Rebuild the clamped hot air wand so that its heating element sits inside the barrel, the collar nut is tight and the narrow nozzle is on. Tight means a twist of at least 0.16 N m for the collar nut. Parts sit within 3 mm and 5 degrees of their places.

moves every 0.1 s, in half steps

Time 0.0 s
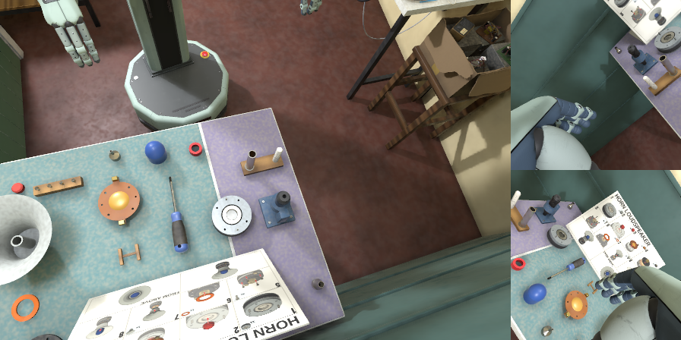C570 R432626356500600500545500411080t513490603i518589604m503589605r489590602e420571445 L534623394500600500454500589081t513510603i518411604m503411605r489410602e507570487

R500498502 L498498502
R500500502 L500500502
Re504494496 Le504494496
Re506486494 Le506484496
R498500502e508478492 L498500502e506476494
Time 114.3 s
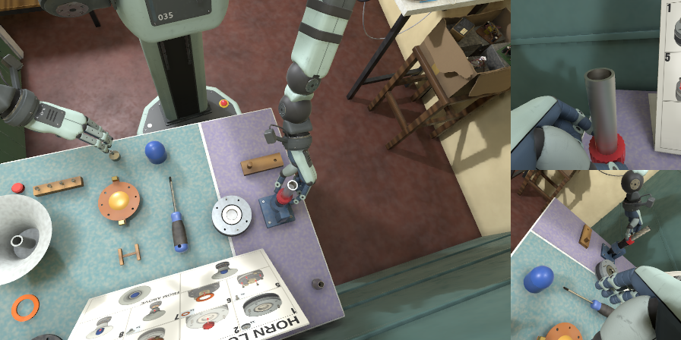C570 R426655318500600500599500489080t513490603i518589604m503589605r489590602e423557351 L536672295458574448422500563020t513484605i513442605m505462553r492464547e547580374

L504498498500532500500
L504498498500534500500
L504498498500534500500
L504498498500534500500
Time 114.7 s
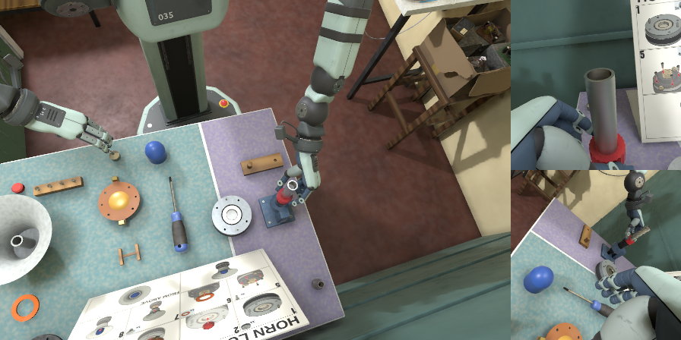C570 R426655318500600500599500489080t513490603i518589604m503589605r489590602e423557351 L536672295447575459439500579020t513484605i513442605m505462553r492464547e554583377

L502498498500534500500
L502498498500534500500
L502498498500534502500
L502498498500534502500
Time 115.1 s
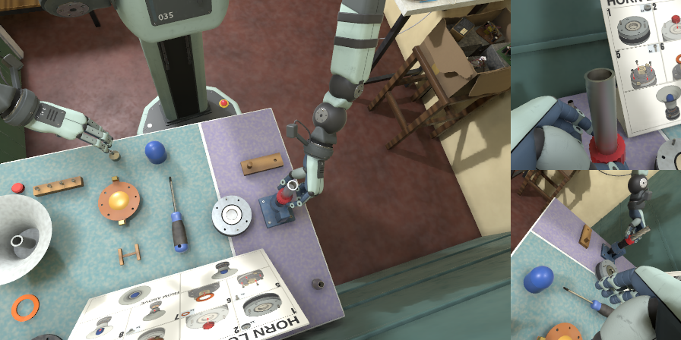C570 R426655318500600500599500489080t513490603i518589604m503589605r489590602e423557351 L536672294439574473460500592019t513484605i513442605m505462553r492464547e558586378

L500498498500534500500
L500498498498534500500
L500498498500534500500
L500498498500534500500
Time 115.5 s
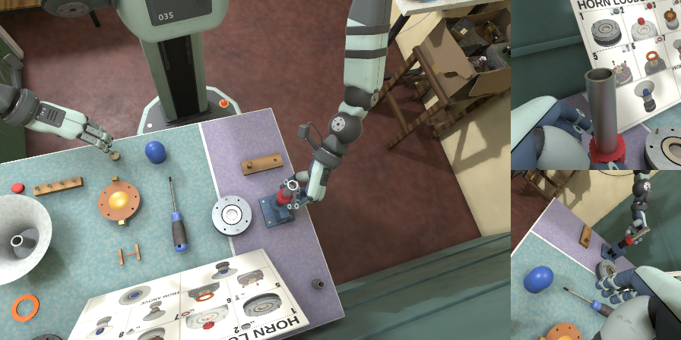C570 R427655318500600500599500489080t513490603i518589604m503589605r489590602e423557351 L536672294434575489484500599019t513484605i513442605m505462553r492464547e561592377

L500498498500534500500
L502500498500534500500
L500500498500534500500
L498500498500534500500
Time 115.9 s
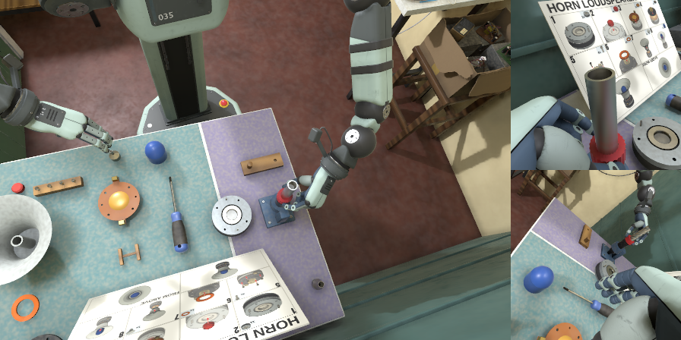C570 R426655319500600500599500489080t513490603i518589604m503589605r489590602e423557351 L536672294434575506508500600019t513484605i513442605m505462553r492464547e562599374

L498500500500532500500
L498500500500532500500
L498500500500532500500
L498500500500532500500
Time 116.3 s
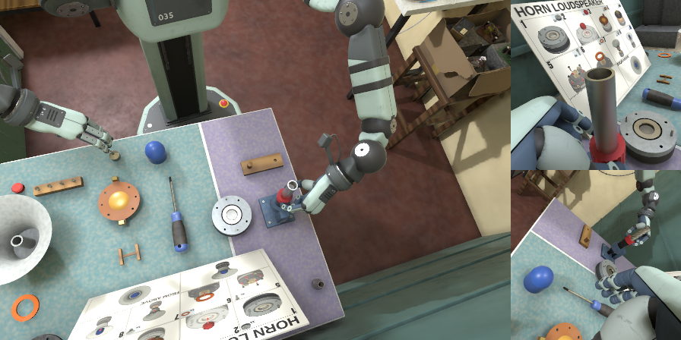C570 R426655318500600500599500489080t513490603i518589604m503589605r489590602e423557351 L536673294437575521531500595019t513483605i513442605m505462553r492464547e562610370

L498500500500528500500
L498500502500524502500
L498500502500516502500
L500500504500510500500
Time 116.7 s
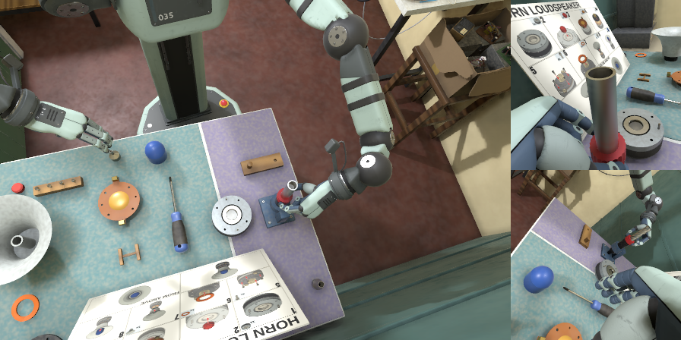C570 R426655318500600500599500489080t513490603i518589604m503589605r489590602e423557351 L536673293440574530545500589019t514484605i513442605m505462553r492464547e560623367

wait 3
Lt499488498i501511498
Lt500497500i500503500
Lt500501500i500499500
hold
Lt500501500
Lt500501500i500500499
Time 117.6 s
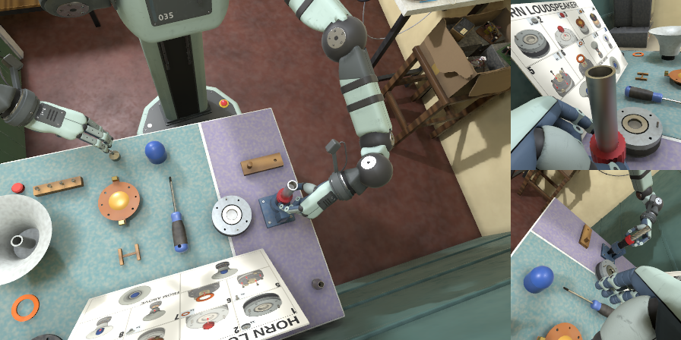C570 R427655318500600500599500489080t513490603i518589604m503589605r489590602e423557351 L536673294441575531546500589022t514485605i513439605m505462553r492464547e559624367

Lt500504500i500497500
Lt499506500i500492500m500501503r500501503
Lt499507499i500489500m500500505r500502505
Li500493500m500500505r500502507
Lm500500505
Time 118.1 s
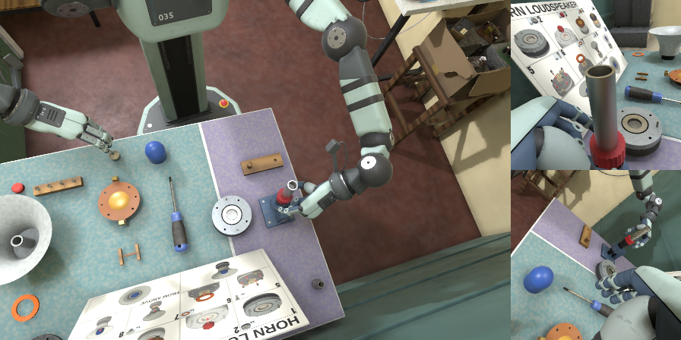C570 R427655318500600500599500489080t513490603i518589604m503589605r489590602e423557351 L536673294441575531546500589033t513491604i513429605m505463557r492466551e559624367

Lt499501500m500501504r500500504
Lm500501504
L498496504500496500500
L498496504500492500500
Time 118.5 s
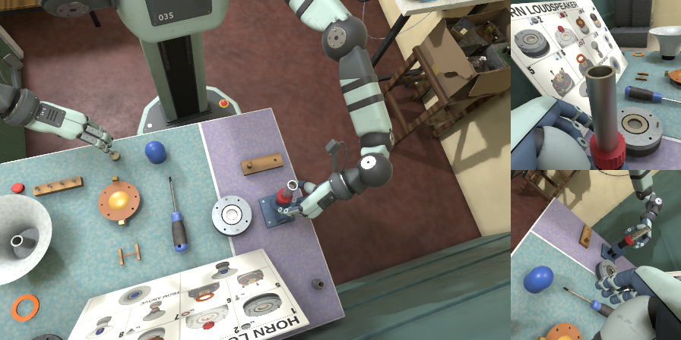C570 R427655318500600500599500489080t513490603i518589604m503589605r489590602e423557351 L536673294441575530545500589034t512493604i513429605m505464562r492466555e560624367

L498496504500486500500
L498500504500478500500
L500500506500470500500
L502498508500466500500
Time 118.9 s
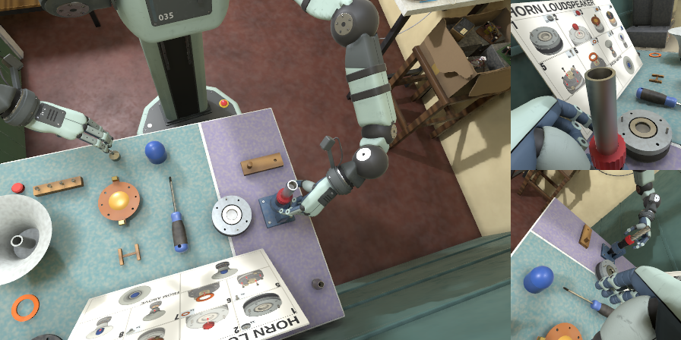C570 R427655318500600500599500489080t513490603i518589604m503589605r489590602e423557351 L536673293437574521532500595034t512493604i513429605m505464562r492466555e561613369

L502496508500464500500
L502498506500462500500
L500500506500462500500
L500500506500464500500
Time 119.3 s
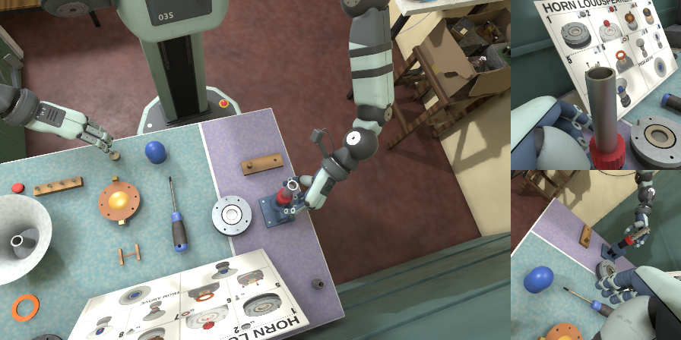C570 R427655319500600500599500489080t513490603i518589604m503589605r489590602e423557351 L536673294433574504505500600034t512493604i513429605m505464562r492466555e561599373

L500498506500464500500
L500498506500464500500
L500498506500464500500
L500498506500462500500
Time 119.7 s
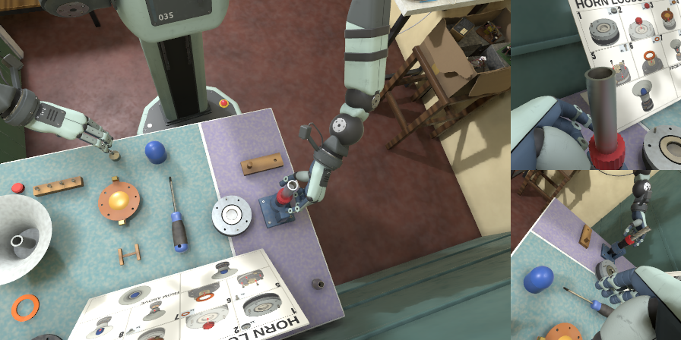C570 R427655318500600500599500489080t513490603i518589604m503589605r489590602e423557351 L536673294434574486479500598034t512493604i513429605m505464562r492466555e559591376

L498498506500462498500
L498498506500464498500
L498498504500464500500
L498498504500464500500
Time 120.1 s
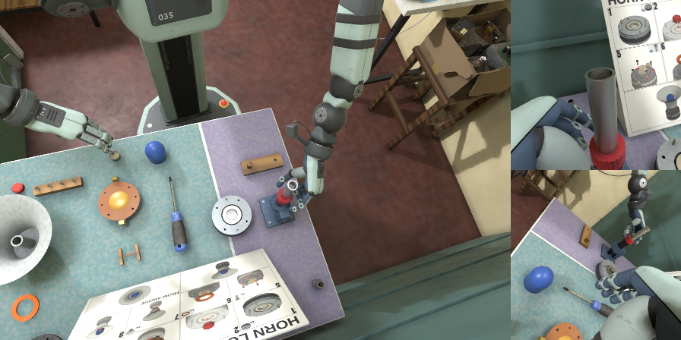C570 R426655319500600500599500489080t513490603i518589604m503589605r489590602e423557351 L536672294440574469454500589034t512493604i513429605m505464562r492466555e556585377

L498500506500464500500
L498498506500462500500
L498500506500462500500
L498500506500464498500
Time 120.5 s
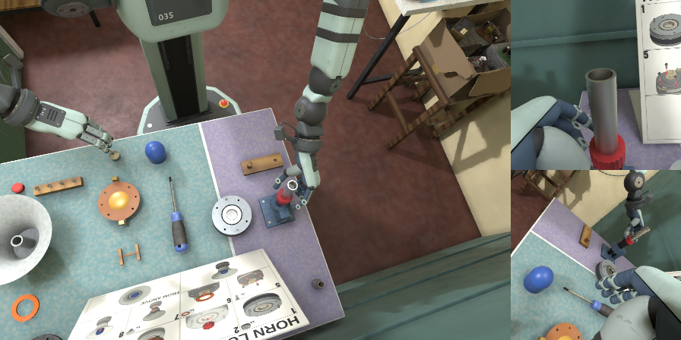C570 R427655318500600500599500489080t513490603i518589604m503589605r489590602e423557351 L536672295451574455432499573034t512493604i513429605m505464562r492466555e550581376

L498500506500464498500
L496498506500462500500
L496498506500462500500
L496498506500464500500
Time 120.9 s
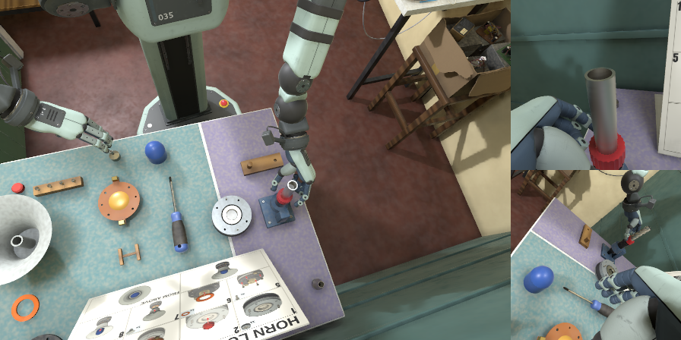C570 R426655318500600500599500489080t513490603i518589604m503589605r489590602e423557351 L536672295464574444415500553034t512493604i513429605m505464562r492466555e541579372

L498498504500464500500
L500500504500462500500
L498500504500462498500
L498498504500462498500
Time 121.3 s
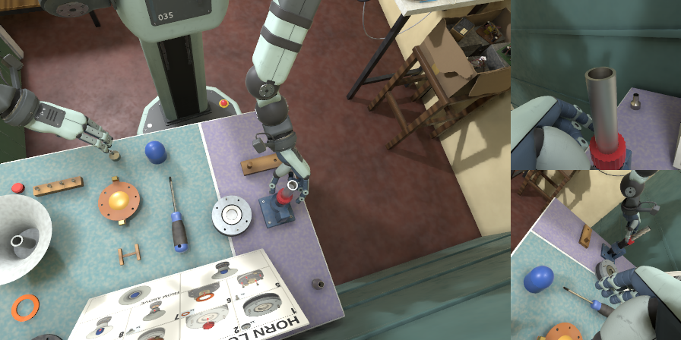C570 R426655318500600500599500489080t513490603i518589604m503589605r489590602e423557351 L536673295480575436404500529034t512493604i513429605m505464562r492466555e531581367

L498498504498462500500
L498498504498462500500
L496498504500462500500
L496498502500462500500e469532480
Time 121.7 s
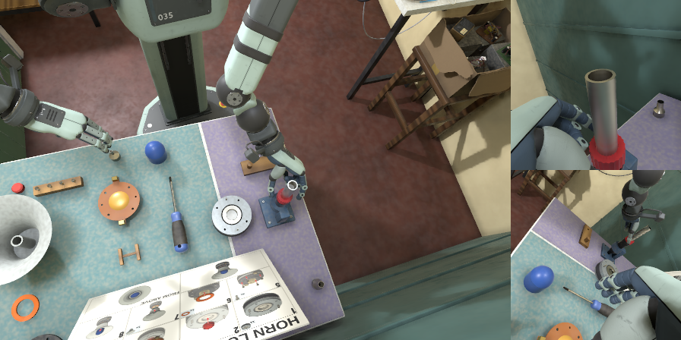C570 R426655318500600500599500489080t513490603i518589604m503589605r489590602e423557351 L536672295498574433400500503034t512493604i513429605m505464562r492466555e521585363

L498500504500462500500e479538479
L498500504500466500500
L498500502500470500500
L498498502500476500500
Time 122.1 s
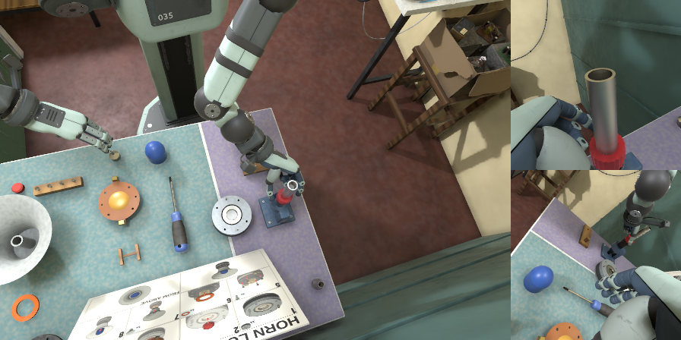C570 R426655318500600500599500489080t513490603i518589604m503589605r489590602e423557351 L535672295515574435402500478034t512493604i513429605m505464562r492466555e516591360

L500498502500484500500
L500498502498492500500
hold
hold
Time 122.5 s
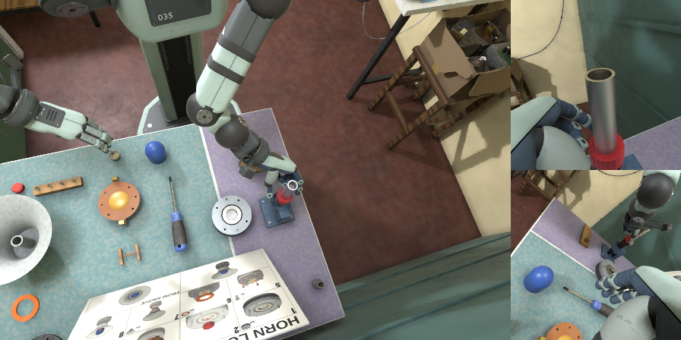C570 R426655318500600500599500489080t513490603i518589604m503589605r489590602e423557351 L535672295520574436404500470034t512493604i513429605m505464562r492466555e514593359

Lt500499500i499501500
Lt500495500i499505500
hold
Lt500495500i500505500
Lt500496500i500505500
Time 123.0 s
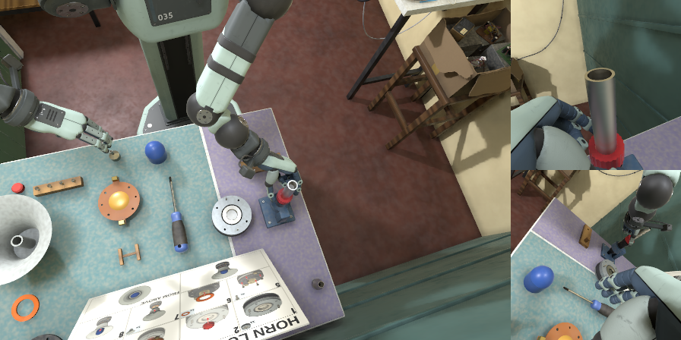C570 R426655318500600500599500489080t513490603i518589604m503589605r489590602e423557351 L535672295520574436404500471027t513488604i512434605m505464562r492466555e514593359

Lt500496500i500505500
Lt500496500i500505500
Lt500496500i500505500
Lt500499500i500505500
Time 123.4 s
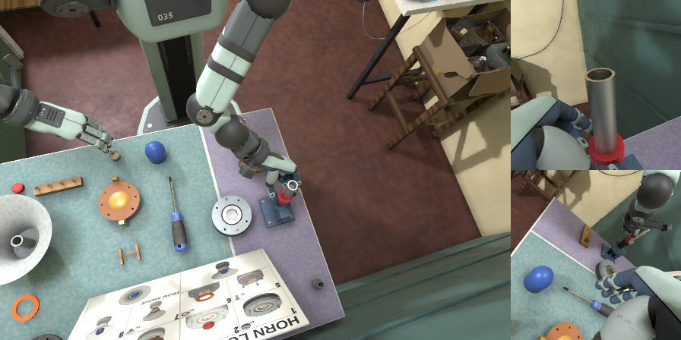C570 R426655318500600500599500489080t513490603i518589604m503589605r489590602e423557351 L535672295520574436404500471021t513485605i512439606m505464562r492466555e514593359

Lt500497499i501504499
Lt501490498i502510498m500500498r500500498
Lt501483497i502515496m500500497
Lt501483497i502516496r500500498
Lt502482496i502517495m500500497r500500498
Lm500500497r500500498
Lr500500498
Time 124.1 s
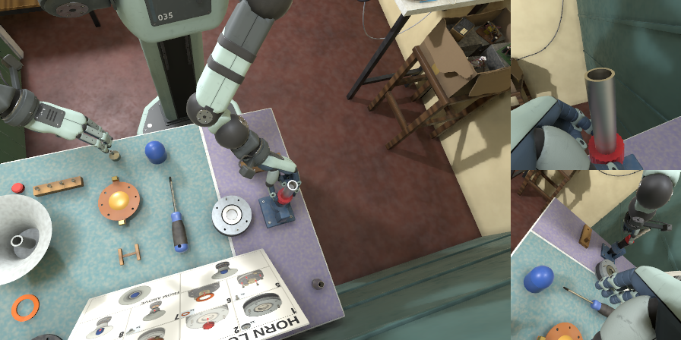C570 R426655318500600500599500489080t513490603i518589604m503589605r489590602e423557351 L535672295519574436404500471019t512483604i513441605m505463558r492466552e514593359

Lm500500497r500500498
hold
Lm500500497r500500498
L502500504500504500500
L504500504500510498500
L504500504500516500500m500499499r500499498
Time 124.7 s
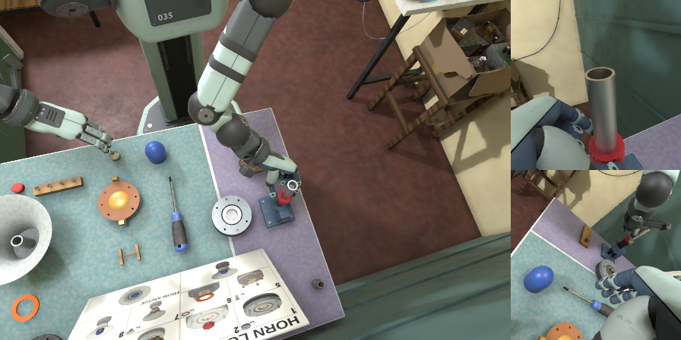C570 R426655318500600500599500489080t513490603i518589604m503589605r489590602e423557351 L535672295518574435403500474019t513483604i513441605m506463554r492466549e515593359

L506498504500520500500
L506498502500526500500
L506498502500532500500
L506498502500534500500i502516496r500499499
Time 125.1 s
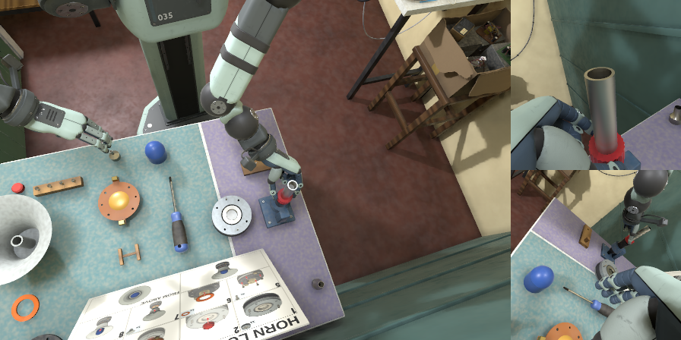C570 R426655318500600500599500489080t513490603i518589604m503589605r489590602e423557351 L535672295506574433400500492019t514483604i513441605m505463553r492465548e520588361

L506500502500534500500
L504500502500534500500
L504500500500534502500
L506500500500534502500
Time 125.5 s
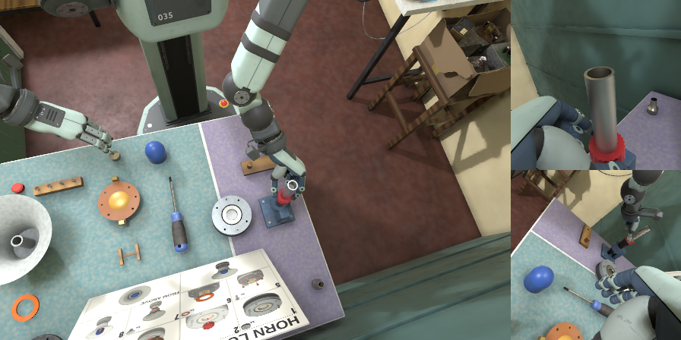C570 R426655318500600500599500489080t513490603i518589604m503589605r489590602e423557351 L536673295490574434401500516019t514483604i513441605m505463553r492464547e528584365

L506500500500534500500
L506500500500532500500
L504500500500526500500
L504500500500520500500t499482496
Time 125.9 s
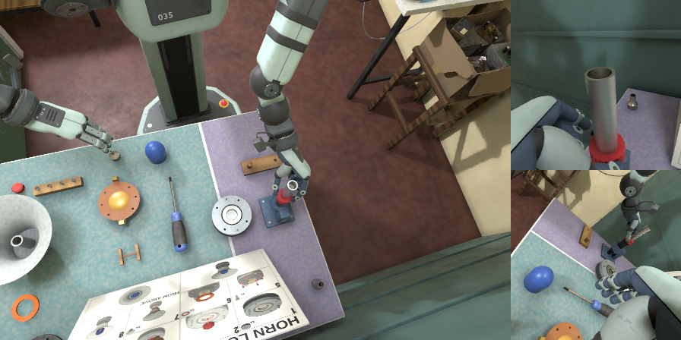C570 R426655318500600500599500489080t513490603i518589604m503589605r489590602e423557351 L536673295475574438407500537019t514484604i513442605m505463553r492464547e537581369

L502500500500514500500
L502500502500512502500
L502500502500510500500
L502502502500512500500
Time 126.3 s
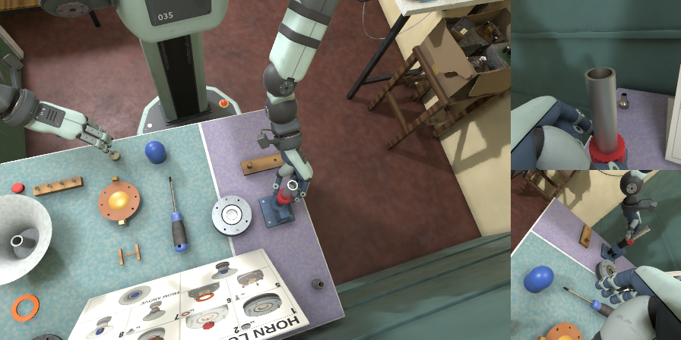C570 R426655318500600500599500489080t513490603i518589604m503589605r489590602e423557351 L536673295470574440411500546019t514484604i513442605m505463553r492464547e541581371

L502502500500518500500
L504502500500526500500
L504500498502532500500
L504500498502534502500
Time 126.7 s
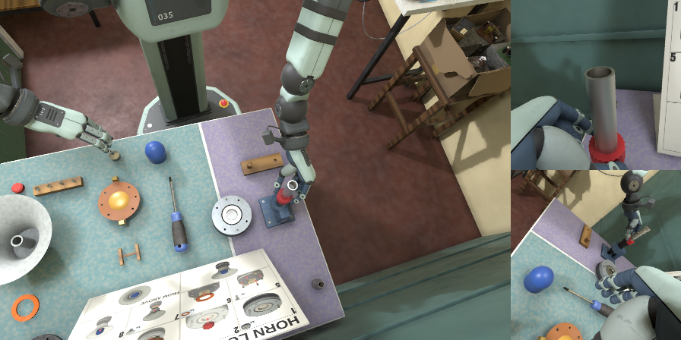C570 R426655319500600500599500489080t513490603i518589604m503589605r489590602e423557351 L536673295460575446420500560019t514484604i513442605m505463553r492464547e547581374

L502500500500528502500
L502500500498520500500
L502500500500514500500
L502500500500512500500
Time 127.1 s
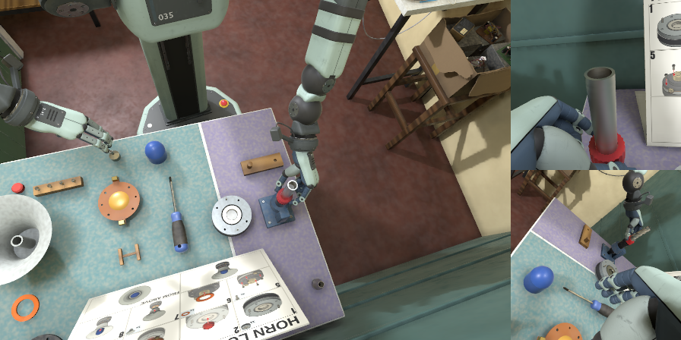C570 R426655318500600500599500489080t513490603i518589604m503589605r489590602e423557351 L536673295452574453430500572019t514484604i513442605m505463553r492464547e552582376

L502500500500512500500
L502500500500512500500
L502500500500516500500
L502498500500526500500
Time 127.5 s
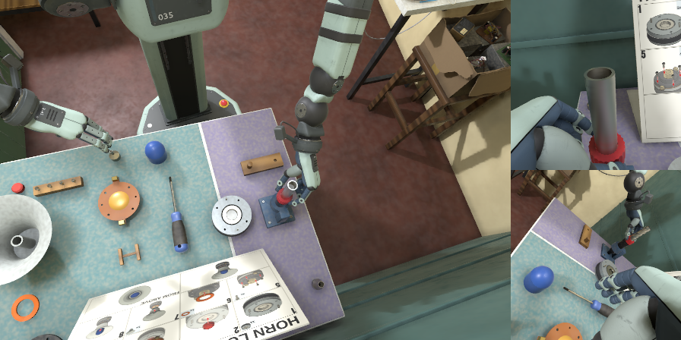C570 R426655319500600500599500489080t513490603i518589604m503589605r489590602e423557351 L536673295448574458437500578019t514484604i513442605m505463553r492464547e554583377

L502498500500532500500
L502500500500534500500
L502500500500534500500
L502500498500534502500
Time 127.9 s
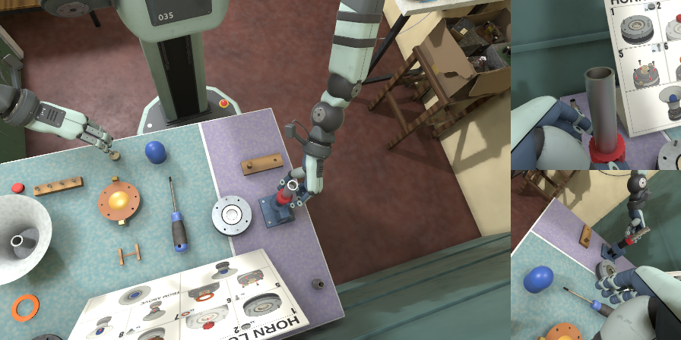C570 R426655318500600500599500489080t513490603i518589604m503589605r489590602e423557351 L536673294440575472457500590019t514483604i513441605m505463553r492464547e559587378

L502498498500534502500
L502498498500534500500
L500498498500534500500
L500498498500532500500
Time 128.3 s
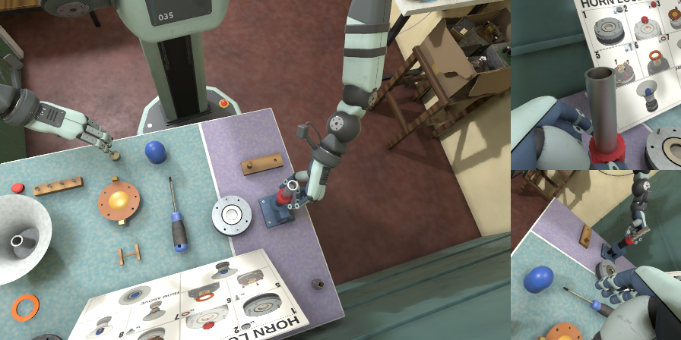C570 R426655318500600500599500489080t513490603i518589604m503589605r489590602e423557351 L536673294434574488481499598019t513483604i513441605m505463553r492464547e561592377

L500498498500532500500
L500500500500534500500
L500500500500534500500
L500498498500534502500
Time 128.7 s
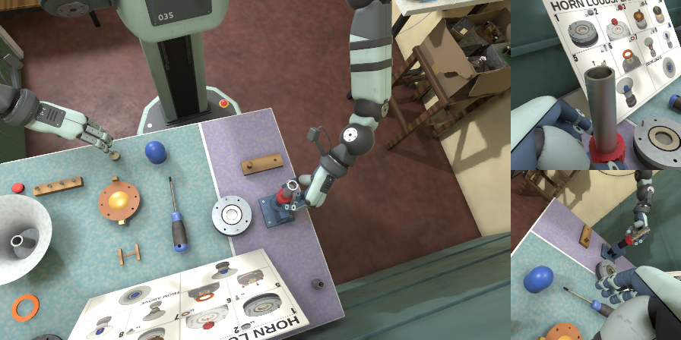C570 R426655318500600500599500489080t513490603i518589604m503589605r489590602e423557351 L536673294433575504505499600019t513483604i513441605m505463553r492464547e562599374

L498498498500534502500
L500498498498534500500
L498498498498532500500
L498498498500530500500
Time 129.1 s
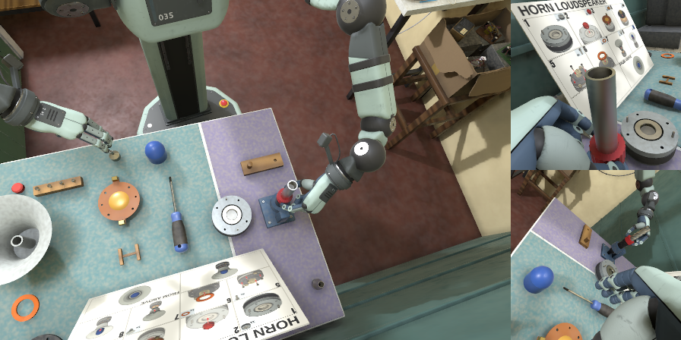C570 R426655319500600500599500489080t513490603i518589604m503589605r489590602e423557351 L536673294436574519529500596019t513483604i513441605m505463553r492464547e562611370

L498498498500528500500t499483496
L498498500500522500500
L500498502500514500500
L500498502500510500500
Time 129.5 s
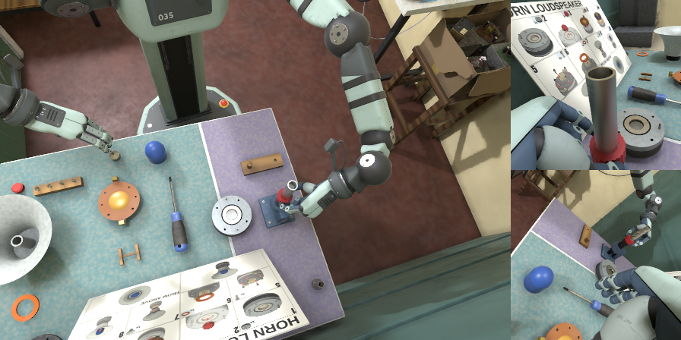C570 R426655318500600500599500489080t513490603i518589604m503589605r489590602e423557351 L536673294440574530544499590019t513483604i513441605m505463553r492464547e560622368

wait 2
L500498504t499484496i502515496
Lt499493499i501507499
Lt500501500i500499500
hold
Lt500501500
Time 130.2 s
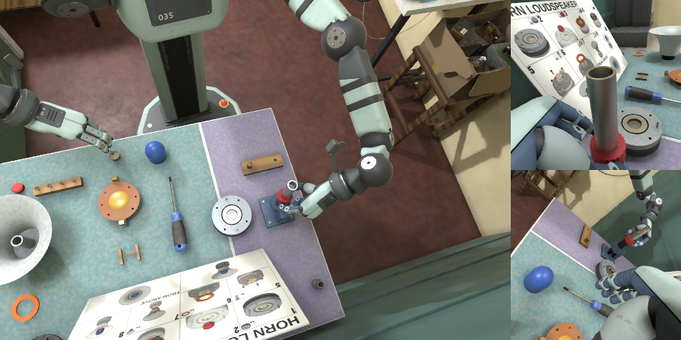C570 R426655318500600500599500489080t513490603i518589604m503589605r489590602e423557351 L536673294441574531546499589022t513485605i513439605m505463553r492464547e559624367

Lt500501500i500500499
Lt500502500i500499500
Lt500505500i500494500m500500501r500501501
Lt500508500i500489500m500501505r500501504
Lt499506500i500491500m500501506r500502505
Li500495500m500501506r500502505
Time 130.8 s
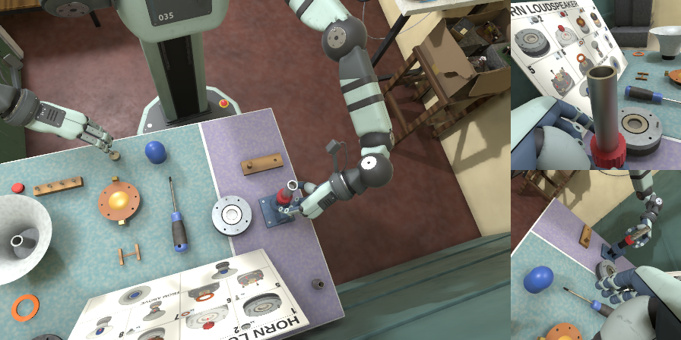C570 R427655318500600500599500489080t513490603i518589604m503589605r489590602e423557351 L536673294441574531546499589032t513491605i513430605m506464557r492465550e559624367

Lm500500505r500501505
hold
L498500504500498500500r500500503
L498500502500494500500
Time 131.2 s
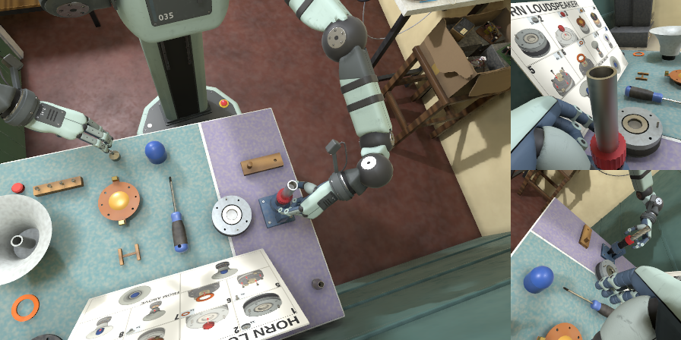C570 R427655318500600500599500489080t513490603i518589604m503589605r489590602e423557351 L536673294441574531546499589034t513492605i513429605m505464562r492466555e559624367

L500498504500488500500
L500496506500482500500
L500496506498476500500
L498498506498468500500
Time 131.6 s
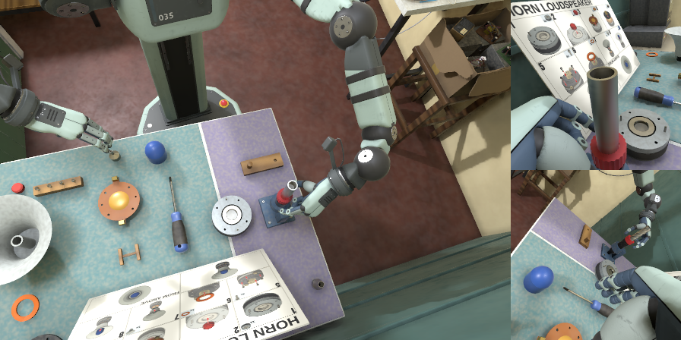C570 R427655318500600500599500489080t513490603i518589604m503589605r489590602e423557351 L536673293437574523535500594034t513492605i513429605m505464562r492467556e561615369

L500498508500464502500
L502498508500464500500
L502498506500464500500
L500498506500462500500
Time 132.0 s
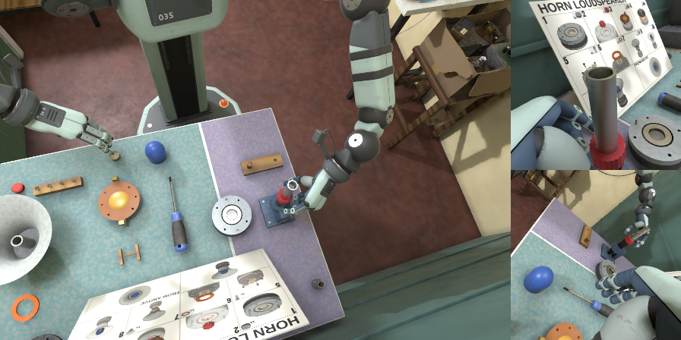C570 R427655319500600500599500489080t513490603i518589604m503589605r489590602e423557351 L536672294433574506509500600034t513492605i513429605m505464562r492467556e561601373

L500500506500462500500
L500498506500464498500
L500498506500464500500
L498498506500464500500
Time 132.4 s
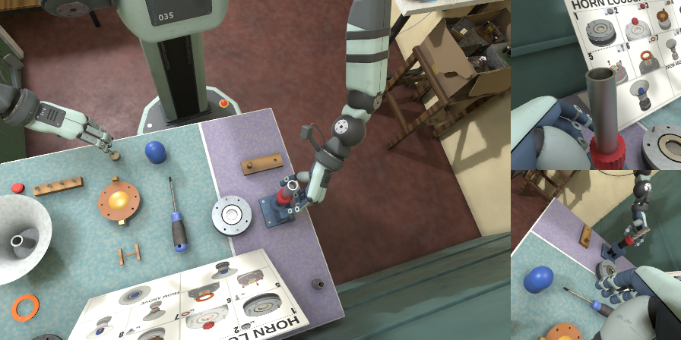C570 R427655319500600500599500489080t513490603i518589604m503589605r489590602e423557351 L536672294434574488482500598034t513492605i513429605m505464562r492467556e560592376

L500500506500462500500
L498498506500462500500
L498498506500464500500
L498500506500464498500
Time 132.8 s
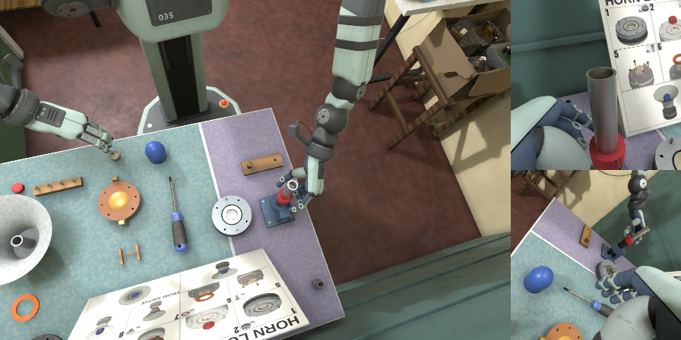C570 R427655319500600500599500489080t513490603i518589604m503589605r489590602e423557351 L536673294439574471457499590034t513492605i513429605m505464562r492467556e557586377

L500500504500464498500
L498500506500464500500
L498498506500464500500
L498500506500462500500
